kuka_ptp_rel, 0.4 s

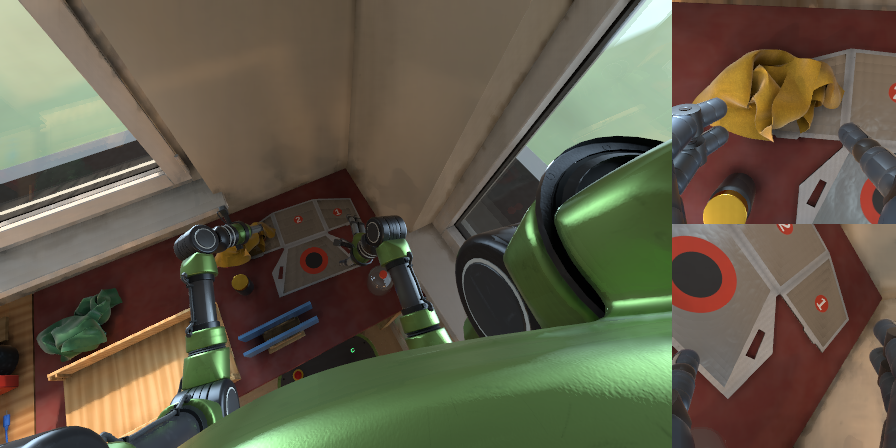R joints 7 -21 115 22 -93 17, 419 -200 138, 64 6 -77, 68 -52 52, 126, tips 0 -75 146, 12 74 147, -12 74 147. L joints -8 0 97 39 -71 83, 557 100 150, 44 0 -90, 0 -100 0, 84, tips 0 51 145, 12 -50 146, -12 -50 146. Torso joints 741. Base. Camera 91 -25 967, 42 -18 -89, -38 -92 0

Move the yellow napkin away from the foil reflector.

R: PTP_REL {A1 -3.81, A2 1.73, A3 -2.45, A4 -1.67, A5 -0.09, A6 -0.55}
R: GRIP(122.2)
R: SET_thumb({thumb_x 0.0, thumb_y 5.0, thumb_z 0.0})
R: SET_index({index_x 0.0, index_y -5.0, index_z 0.0})
R: SET_middle({middle_x 0.0, middle_y -5.0, middle_z 0.0})
L: PTP_REL {A1 -0.52, A2 1.68, A3 -4.09, A4 0.37, A5 2.18, A6 -1.19}
L: GRIP(96.8)
L: SET_thumb({thumb_x 0.0, thumb_y 8.7, thumb_z 0.0})
L: SET_index({index_x 0.0, index_y -8.6, index_z -0.1})
L: SET_middle({middle_x 0.0, middle_y -8.5, middle_z -0.1})
